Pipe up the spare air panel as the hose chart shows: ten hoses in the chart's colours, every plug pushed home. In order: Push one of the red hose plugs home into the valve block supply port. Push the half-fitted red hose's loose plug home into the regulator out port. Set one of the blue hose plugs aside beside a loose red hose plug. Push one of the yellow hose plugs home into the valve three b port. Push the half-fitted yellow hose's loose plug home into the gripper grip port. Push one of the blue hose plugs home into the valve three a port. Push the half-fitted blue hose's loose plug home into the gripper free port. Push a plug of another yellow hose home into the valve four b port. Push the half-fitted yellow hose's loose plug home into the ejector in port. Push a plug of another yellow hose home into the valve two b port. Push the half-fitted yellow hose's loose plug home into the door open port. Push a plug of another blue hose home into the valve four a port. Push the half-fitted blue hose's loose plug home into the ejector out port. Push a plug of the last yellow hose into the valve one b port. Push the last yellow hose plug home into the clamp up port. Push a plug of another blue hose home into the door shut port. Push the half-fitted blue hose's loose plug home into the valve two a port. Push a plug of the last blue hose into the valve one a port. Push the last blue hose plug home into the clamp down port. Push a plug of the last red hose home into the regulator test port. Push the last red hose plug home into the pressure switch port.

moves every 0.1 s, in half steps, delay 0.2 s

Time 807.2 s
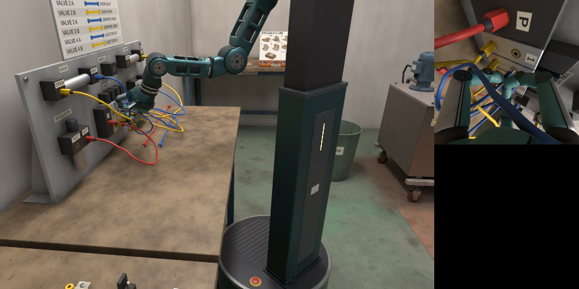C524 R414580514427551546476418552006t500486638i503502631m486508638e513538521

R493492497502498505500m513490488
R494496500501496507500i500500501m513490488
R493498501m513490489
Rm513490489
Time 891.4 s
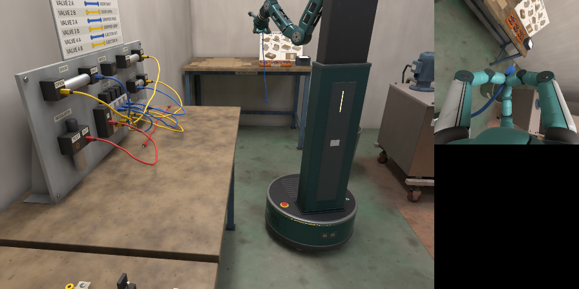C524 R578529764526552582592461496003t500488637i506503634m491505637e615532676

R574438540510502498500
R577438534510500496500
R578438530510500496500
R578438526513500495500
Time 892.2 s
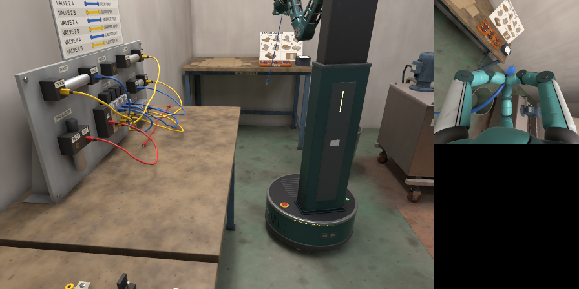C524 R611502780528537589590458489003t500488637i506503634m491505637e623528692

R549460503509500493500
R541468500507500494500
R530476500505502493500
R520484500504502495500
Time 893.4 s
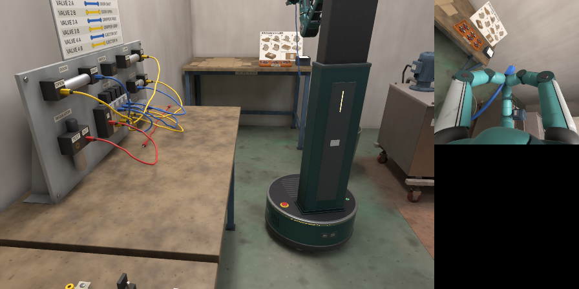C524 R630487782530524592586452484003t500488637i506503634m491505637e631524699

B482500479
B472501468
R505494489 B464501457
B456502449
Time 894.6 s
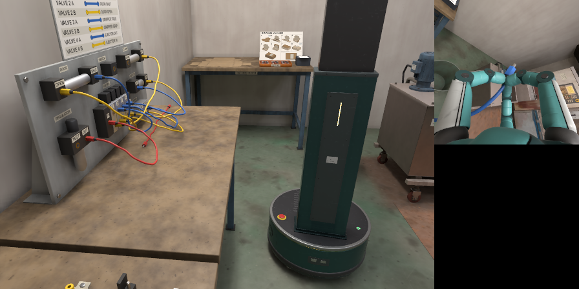C524 R687487724565525572573452451003t500488637i506503634m491505637e655524647

B438504429
B443504435
B449503441
R500502504 B455503449
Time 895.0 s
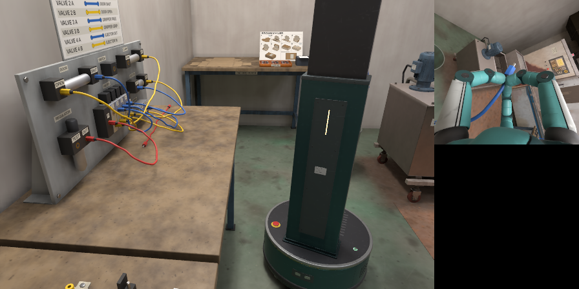C524 R707487681579524556560452436003t500488637i506503634m491505637e658524614

B462502458
R500502506 B471502468
B480501479
B490501489
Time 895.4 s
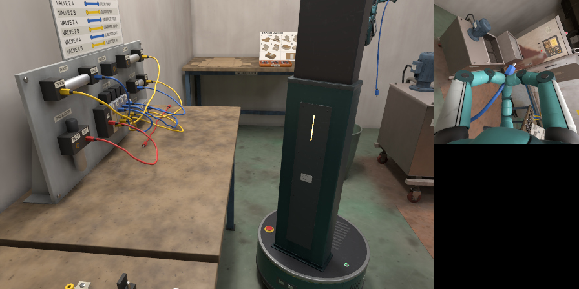C524 R715487649587524542548452427003t500488637i506503634m491505637e656525591

R502504510 B495501499
R503504508 B490501508
B479500521
R492496492 B468500535
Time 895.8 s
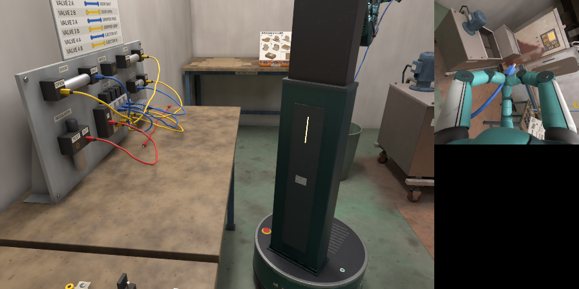C524 R715487641589524539546452425003t500488637i506503634m491505637e654524585

R485490489 B457499546
B448498555
B442497563
R498500499500498500500 B438496568
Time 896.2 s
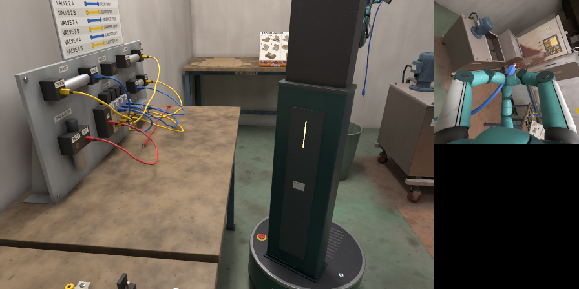C524 R698488640586525545552452429003t500488637i506503634m491505637e641524579

B435496570
B435495569
B436495567
B439496562
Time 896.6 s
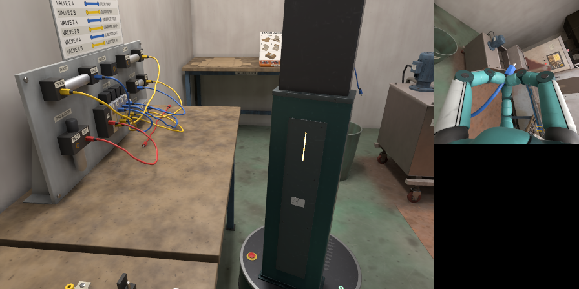C524 R659487634575524561564451441003t500488637i506504634m491505637e616525562

R503500499 B446496554
B454497547
B463498536
R508504508 B473498525
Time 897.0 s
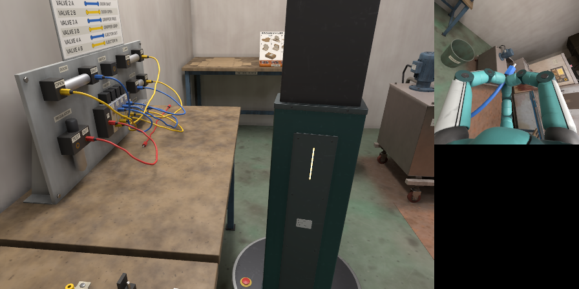C524 R623487619562524575574452454003t500488637i506504634m491505637e594525542

R506504507 B484498515
R504502506 B495499505
B504499506
R503504508 B510499517
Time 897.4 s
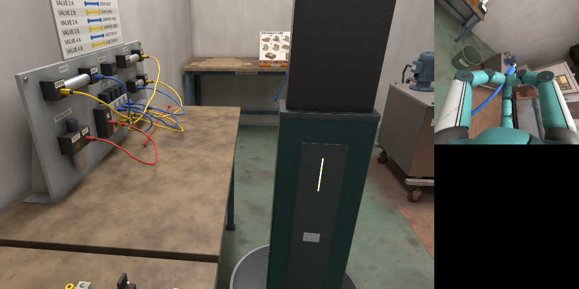C524 R608487610555524580578452460003t500488637i506504634m491505637e586525531

B515499531
R498502504 B519499543
R495500502 B523500553
B527500562
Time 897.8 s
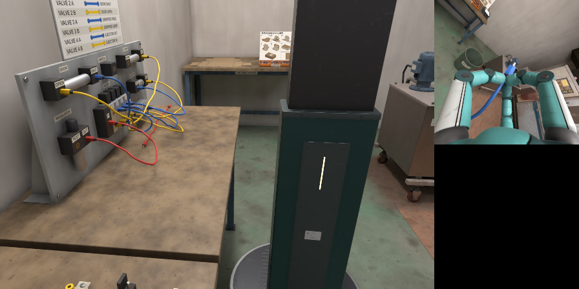C524 R603487616552524582580452464003t500488637i506503634m491505637e584525535

B531501569
R498502504 B534501576
B536502580
R497500501 B537502585
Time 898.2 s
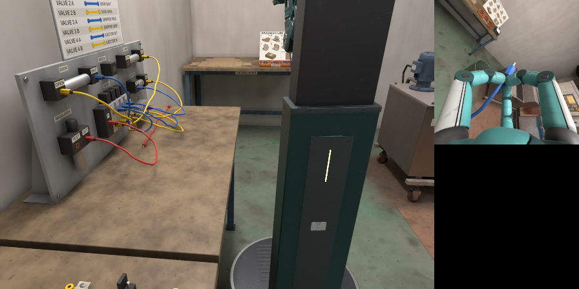C524 R579487630538524589585452477003t500488637i506503634m491505637e573525547

B538503587
B538503585
B537503582
B536503579
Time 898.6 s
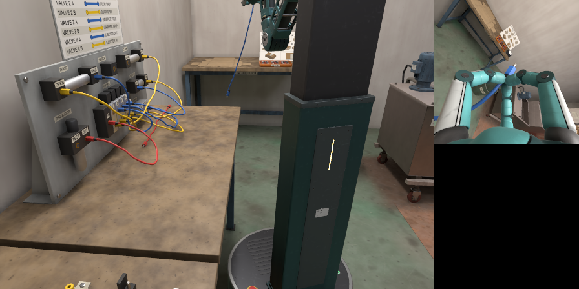C524 R541487643516525596588452498003t500488637i506503634m491505637e555524560

B533503574
B530503566
B527502558
B523502548
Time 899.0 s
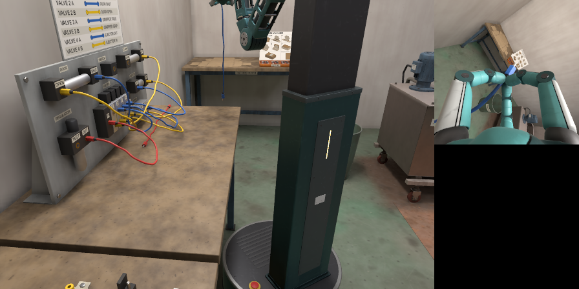C524 R503487646494525597586452518003t500488637i506504634m491505637e535524569

B518502538
B513501526
R505498498 B508501514
R509498499
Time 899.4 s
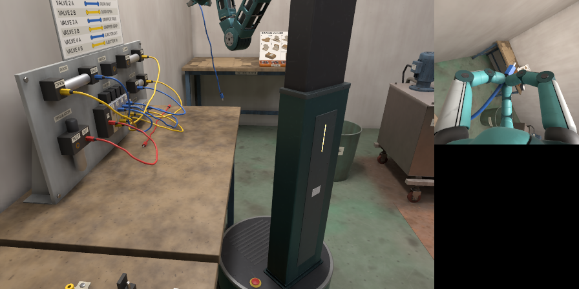C524 R477487643479525595582451530003t500488637i506504634m491505637e521524572

R507498499
hold
hold
hold
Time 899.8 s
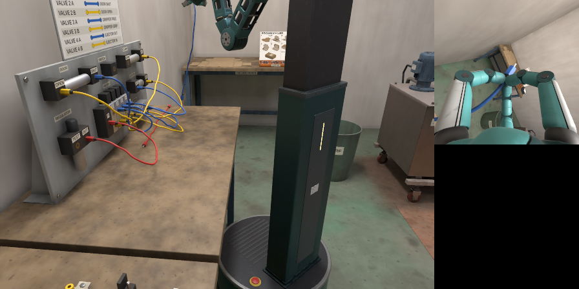C524 R473487642477524594581452533003t500488637i506504634m491505637e518525572

hold
hold
hold
hold
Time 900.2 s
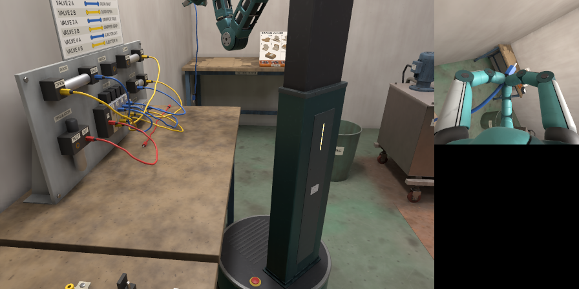C524 R473487642477524594581452532003t500488637i506504634m491505637e518525572

hold
hold
hold
hold
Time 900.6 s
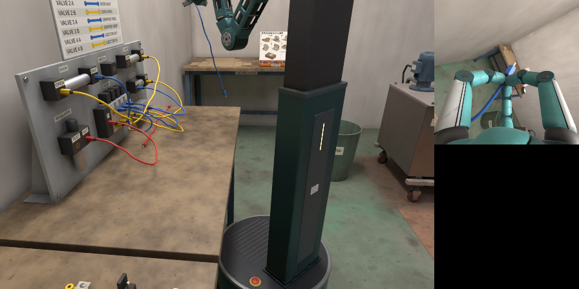C524 R474487642477524594581452532003t500488637i506504634m491505637e518525572

hold
hold
hold
hold
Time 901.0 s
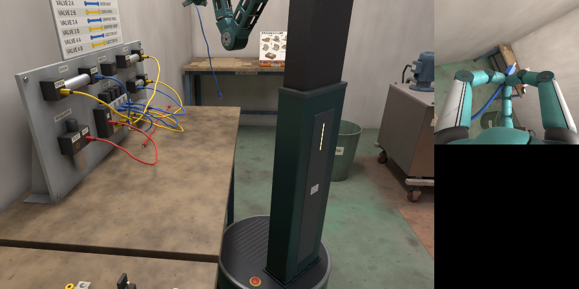C524 R473487642477524594581452532003t500488637i506504634m491505637e518525572

hold
hold
hold
hold
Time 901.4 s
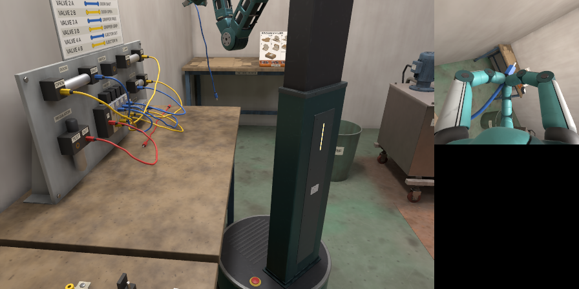C524 R473487642477524594581452532003t500488637i506504634m491505637e518525572

hold
hold
hold
hold
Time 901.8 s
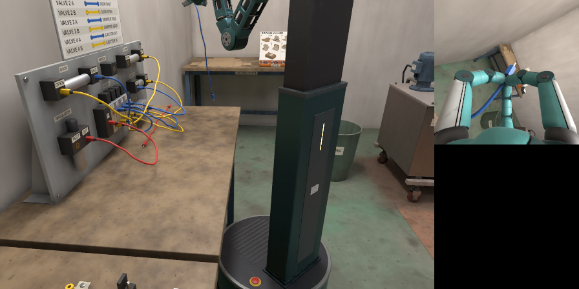C524 R474487642477524594581452532003t500488637i506504634m491505637e518525572

hold
hold
hold
hold
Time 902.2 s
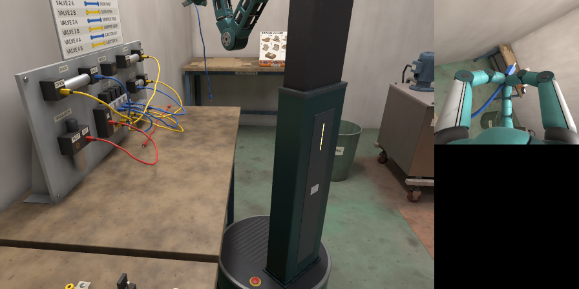C524 R473487642477524594581452532003t500488637i506504634m491505637e518525572

hold
hold
hold
hold
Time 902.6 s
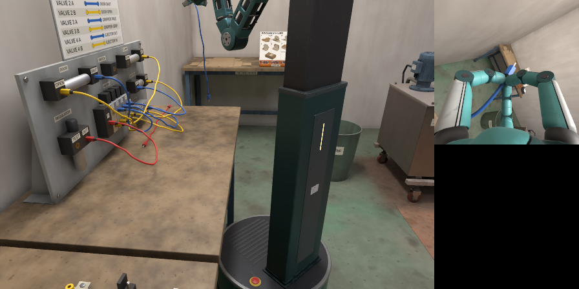C524 R473487642477524594581452532003t500488637i506504634m491505637e518525572

hold
hold
hold
hold
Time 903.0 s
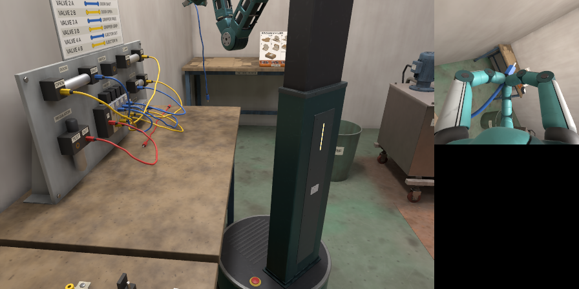C524 R473487642477524594581452532003t500488637i506504634m491505637e518525572

hold
hold
hold
hold
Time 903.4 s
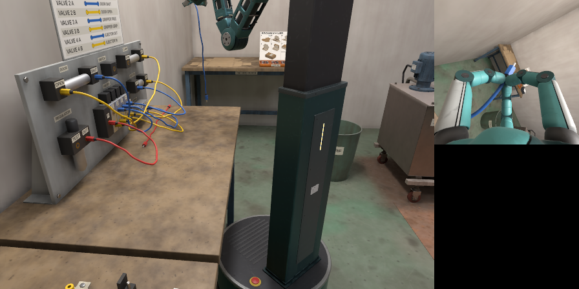C524 R473487642477524594581452532003t500488637i506504634m491505637e518525572

hold
hold
hold
hold
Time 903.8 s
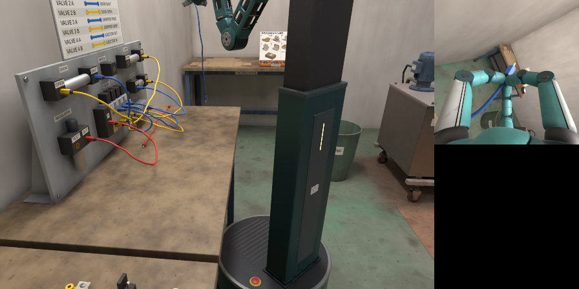C524 R473487642477524594581452532003t500488637i506504634m491505637e518525572

hold
hold
hold
hold
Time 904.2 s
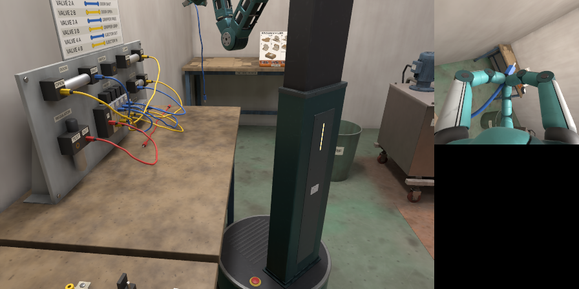C524 R473487642477524594581452532003t500488637i506504634m491505637e518525572

hold
hold
hold
hold
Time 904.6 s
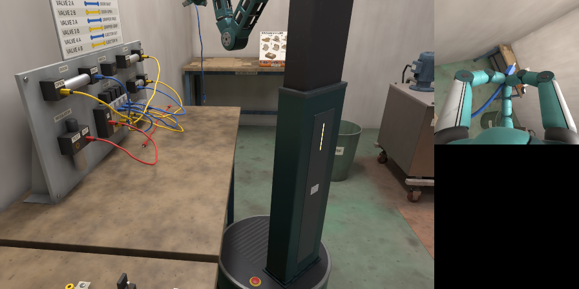C524 R473487642477524594581452532003t500488637i506504634m491505637e518525572

hold
hold
hold
hold
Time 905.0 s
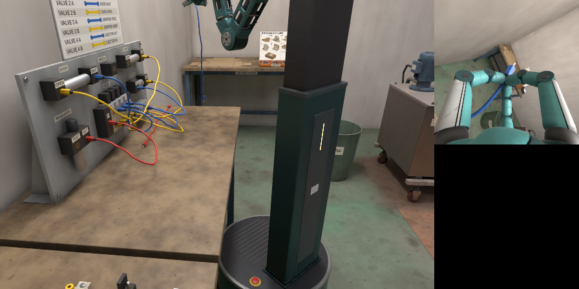C524 R473487642477524594581452532003t500488637i506504634m491505637e518525572

hold
hold
hold
R496508494498496499500
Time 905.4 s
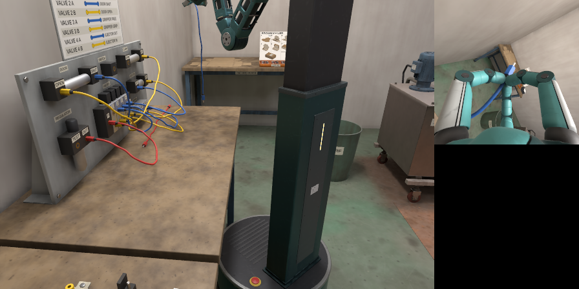C524 R473487642477524594581452532003t500488637i506504634m491505637e518525572

R489518485497490497500
R483530473498482495500
R475540461496476494500
R471550449494472493500
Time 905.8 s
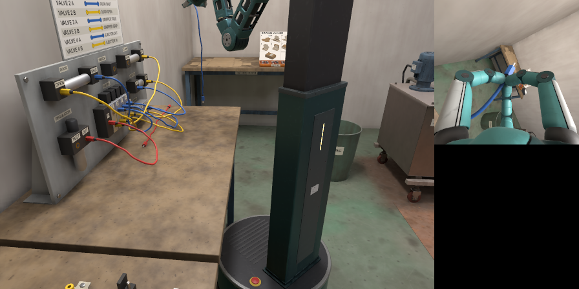C524 R472489641474526593580451536003t500488637i506504634m491505637e519525571

R469556439492466492500
R469558433492464492500
R472558432494464493500
R475556429494464493500
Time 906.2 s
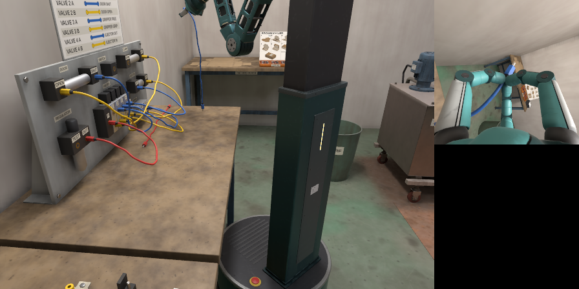C524 R466500630457531585568449553003t500488637i506504634m491505637e524530565

R478556428494464493500
R481554427494466493500
R484554424493466495500
R487552423495466496500
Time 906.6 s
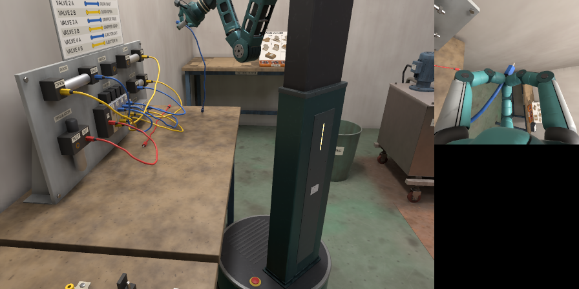C524 R460513614438537569548448571003t500488637i506503634m491505637e530535556

R489554422495466496500
R491554423495468496500
R495554424495468496500
R497552423497468497500
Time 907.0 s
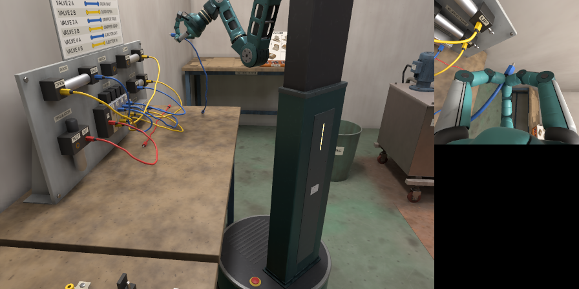C524 R456524596424541550527450582003t500488637i506503634m491505637e537538547

R500554422497468497500
R502554423497468497500
R504554424497468497500
R504554424497470497500
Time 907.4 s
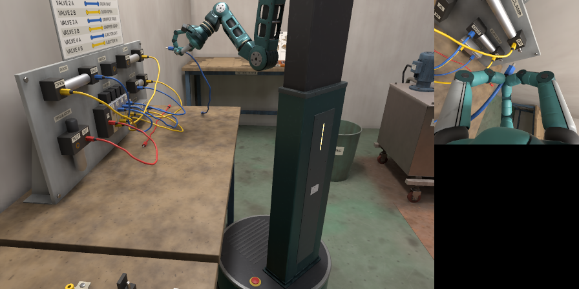C524 R456536579415544530505451587003t500488637i506503634m491505637e545539539

R504552422497470497500
R504552422498468495500
R504554422498468495500
R505556424498468495500
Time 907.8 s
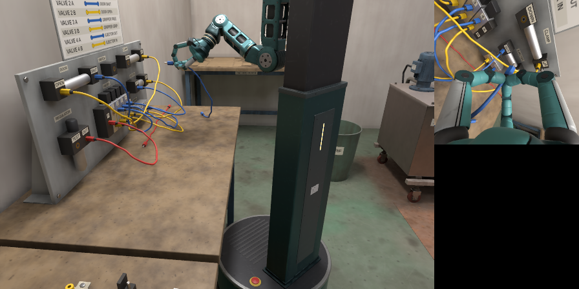C524 R456548561412546509484453587003t500488637i506503634m491505637e551539533

R507556425499468493500t500505497i497498499m507496495
R507556427499468493500t500505496i496498498
R507556427499468493500t500506496m509495494
R507558427501468492500i495497497
